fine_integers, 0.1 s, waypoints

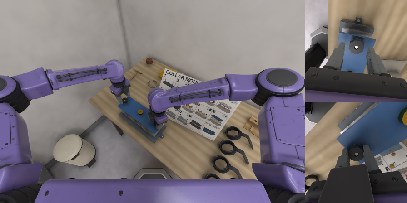R 386 -24 942, 0 0 -100, 90 43 0, 34. L 533 165 964, 0 0 -100, 81 -59 0, 50. Base. Head 0 55. Camera 122 0 1513, 57 0 -82, 0 -100 0
38630,-2404,94220,-16787,-26496,-3,3424,53258,16499,96398,27977,14230,13,4990,0,0,0,2,9586

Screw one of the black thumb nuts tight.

38706,-2408,94160,-16803,-26542,-89,2458,53381,16511,94389,28038,14091,16,4990,4,1,-2,-11,9524
